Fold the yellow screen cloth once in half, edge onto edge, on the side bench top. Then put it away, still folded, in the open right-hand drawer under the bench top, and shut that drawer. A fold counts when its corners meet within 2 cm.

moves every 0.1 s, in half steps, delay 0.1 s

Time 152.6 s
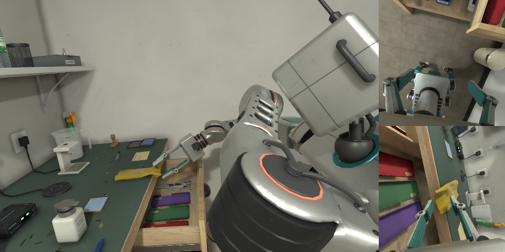C514 R460598473413546482453412502050e585578534 L539591384505600500504500600144e514536303

R484536509
R490530503
R494516500
R492508499
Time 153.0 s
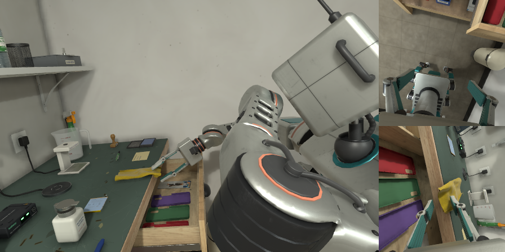C514 R457603474413546482453412502050e584579534 L539592384505600500504500600144e514536303

R489504501
R487504500
R487504500e490496499
R490502499
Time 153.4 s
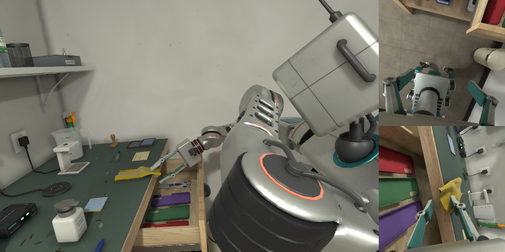C514 R456604474413545482454411502050e583580533 L539591384505600500504500600144e514536303

R494494500
R496488501
R497484501
R497486501
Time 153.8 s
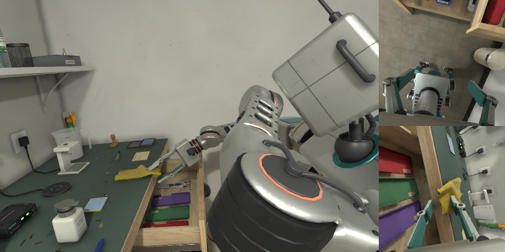C514 R454603474413546482453412502050e582579533 L539592384505600500504500600144e514536303

hold
hold
hold
R498494506
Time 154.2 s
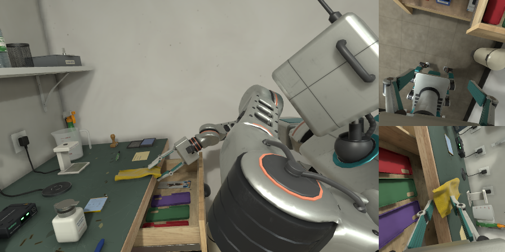C514 R454601474413546482453412502050e581579533 L539592384505600500504500600144e514536303

R497488509500500500494
R499482508
R503482503500500500483
R508480503
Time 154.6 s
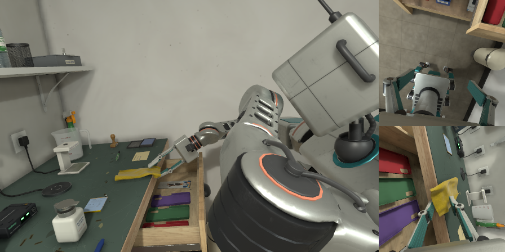C514 R454600475413546482453412502039e581578533 L539592384505600500504500600144e514536303

R508476501501500503490
R513486500502500501486
R511492499500500500484
R509502499
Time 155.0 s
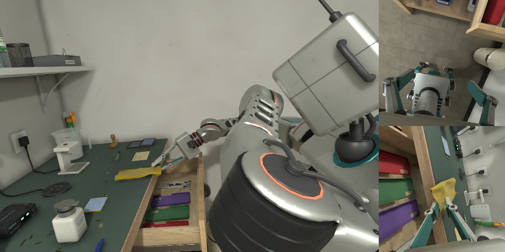C514 R456597476413546482453412502015e583577533 L539591384505600500504500600144e515536303

R508506501500500500494
R506510500
R504508499
R503504499
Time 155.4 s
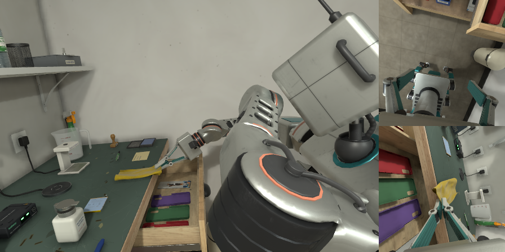C514 R457598476413546482453412502002e584577534 L539592384505600500504500600144e514536303

R502498501
hold
hold
hold
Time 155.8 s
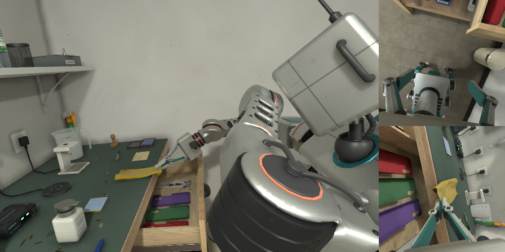C514 R458597476413546482453412502002e584577534 L539591384505600500504500600144e514536303

R506466496498508489500
R512430489498516476500
R518404485496522467500
R522402486495524465500
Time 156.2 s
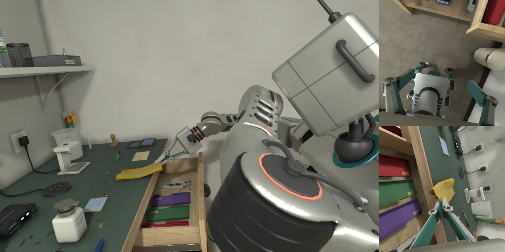C514 R459590475416553486446416506002e581576533 L539591384505600500504500600144e514536303

R520410492493528466500e417446470
R519414494492530468500
R518416496491532470500
R519418500491534471500
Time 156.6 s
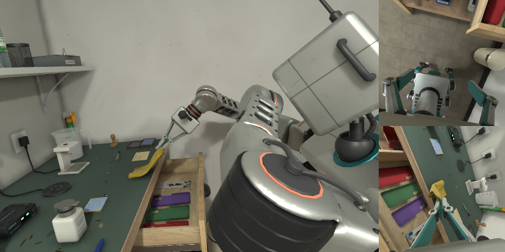C514 R462574473427568496432429520002e567568528 L539591384505600500504500600144e515536303

R517426506491534471500
R519432513490534473500
R520446528489534475500
R519462549488536479500
